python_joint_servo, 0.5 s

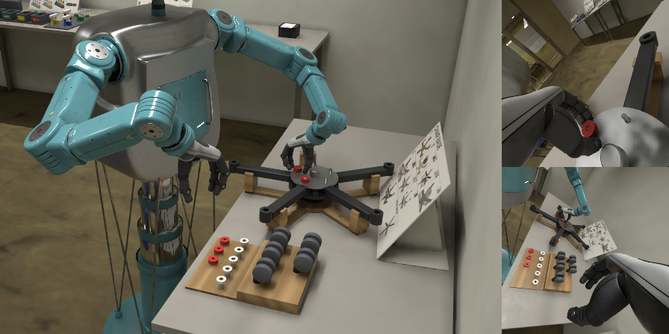R joints 61 57 -31 85 99 -96 -51, 473 -345 370, 0 0 -100, 26 97 0, 46, tips 15 16 125, 23 77 125, 6 77 126. L joints 56 50 -78 92 91 -102 -137, 321 307 112, -2 0 -100, 100 2 -2, 36, tips 15 -21 124, 24 -72 125, 7 -72 125. Torso joints 388. Base. Camera 1126 -1109 941, -51 73 -46, 81 58 2
right.servo_j([1.066, 0.987, -0.544, 1.486, 1.736, -1.678, -0.898])
right.gripper.move(0.046)
right.move_thumb(0.015, 0.016, 0.125)
right.move_index(0.023, 0.077, 0.125)
right.move_middle(0.006, 0.077, 0.126)
left.servo_j([0.980, 0.871, -1.364, 1.600, 1.585, -1.773, -2.392])
left.gripper.move(0.036)
left.move_thumb(0.015, -0.021, 0.124)
left.move_index(0.024, -0.072, 0.125)
left.move_middle(0.007, -0.072, 0.125)
torso.move(0.388)
base.move(0.000, 0.000, 0.000)

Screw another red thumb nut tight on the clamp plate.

right.servo_j([1.068, 0.988, -0.543, 1.488, 1.737, -1.679, -0.895])
left.servo_j([0.958, 0.979, -1.287, 1.615, 1.788, -1.653, -2.122])
left.gripper.move(0.046)
left.move_thumb(0.015, -0.015, 0.124)
left.move_index(0.024, -0.078, 0.125)
left.move_middle(0.007, -0.078, 0.125)
torso.move(0.387)
